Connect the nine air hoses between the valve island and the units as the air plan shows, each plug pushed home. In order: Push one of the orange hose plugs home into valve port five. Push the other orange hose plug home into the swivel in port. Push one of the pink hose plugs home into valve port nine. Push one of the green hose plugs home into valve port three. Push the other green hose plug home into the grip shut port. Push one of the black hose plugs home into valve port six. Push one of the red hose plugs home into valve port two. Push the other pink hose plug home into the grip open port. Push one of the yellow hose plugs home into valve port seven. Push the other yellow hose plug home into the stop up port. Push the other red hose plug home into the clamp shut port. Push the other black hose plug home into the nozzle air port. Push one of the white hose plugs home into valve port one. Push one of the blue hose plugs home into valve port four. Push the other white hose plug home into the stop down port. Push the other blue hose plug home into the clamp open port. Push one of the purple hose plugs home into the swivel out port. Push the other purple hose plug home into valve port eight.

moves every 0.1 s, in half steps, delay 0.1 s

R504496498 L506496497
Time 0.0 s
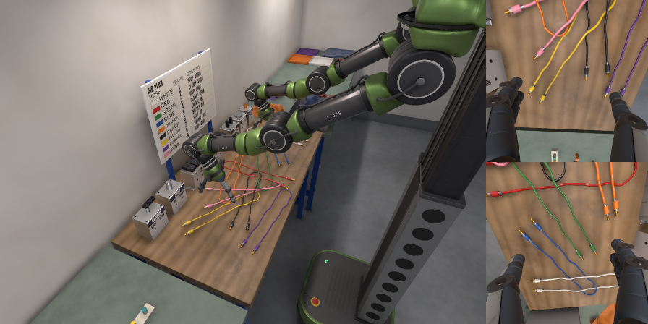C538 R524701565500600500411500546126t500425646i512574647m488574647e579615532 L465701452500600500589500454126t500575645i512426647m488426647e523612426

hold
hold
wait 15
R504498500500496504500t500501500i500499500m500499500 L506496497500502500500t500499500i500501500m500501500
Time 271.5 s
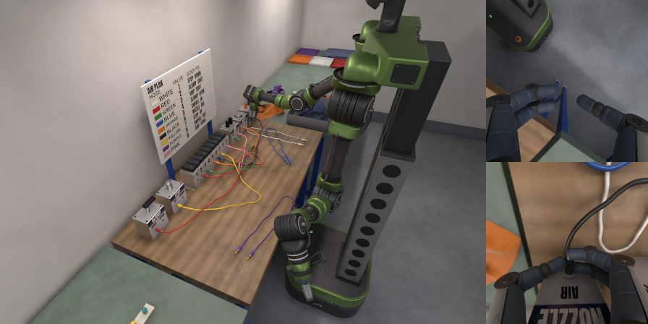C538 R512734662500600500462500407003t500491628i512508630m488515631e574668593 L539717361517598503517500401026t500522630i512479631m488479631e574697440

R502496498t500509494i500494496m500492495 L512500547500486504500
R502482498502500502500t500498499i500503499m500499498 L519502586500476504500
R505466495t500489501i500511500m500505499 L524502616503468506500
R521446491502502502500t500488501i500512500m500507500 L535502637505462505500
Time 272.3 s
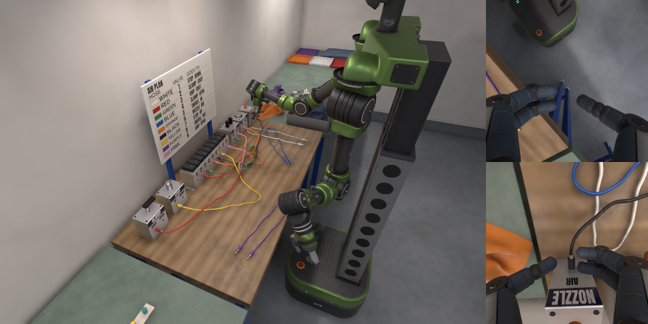C538 R520724659501600501458501409026t500478629i512521631m488521630e579673590 L547718392510599507545502411026t500522630i512479631m488479631e588698456

R660488458493524491500 L507506586491466525500
R668492455495524493500 L446506567491468541500
R672494453495524495500 L387508564495470555500
R673492451495524495500 L334508591507470570500
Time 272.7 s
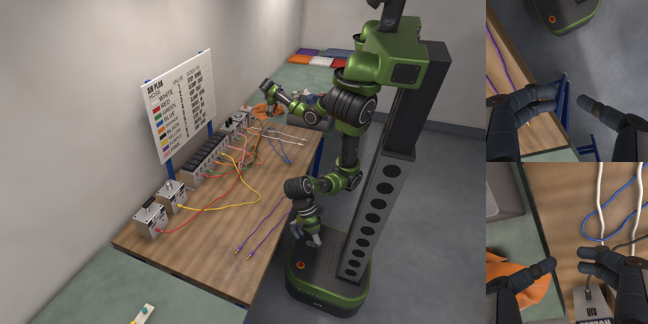C538 R545722653504600498447501415027t500478629i512521631m488521630e593684583 L546719406493600502561506421026t500522630i512479631m488479631e602695466

R673492451496524497500 L308508630521470576500
R675492452496524497500 L315508680539468574500
R676492454496524497500 L339506719554466564500
R676492454493524495500 L389504747566464546500
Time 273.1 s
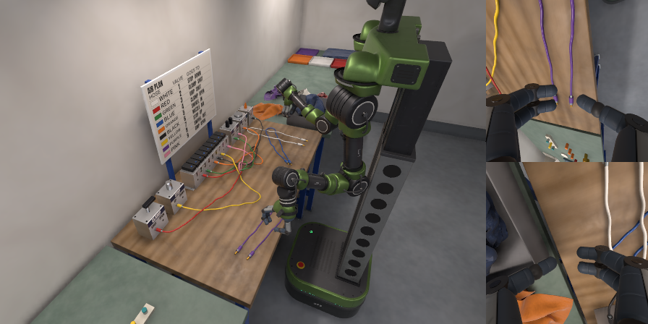C538 R572720646505600495436500423027t500478629i512521631m488521630e608693574 L516720427455589507565538434026t500522630i512479631m488479631e606695459

R674490456493524495500 L441500759574462527500
R674492456493524495500 L511500755577460505500
R674492456493524495500 L574498741574458483500
R672492455495524495500 L640502708568458461500
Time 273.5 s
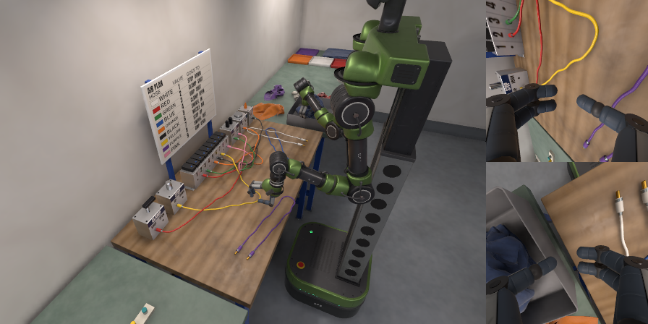C538 R600719639506599491427498432027t500478629i512521631m488521630e621697564 L506720468439575525568566469026t500522630i512479631m488479631e608694448

R670492455495524495500 L686504673555458443500
R666492455495526493500 L721504628539458427500
R658492456495526493500 L731500593522460417500
R633494464495522493500 L718496566504460415500
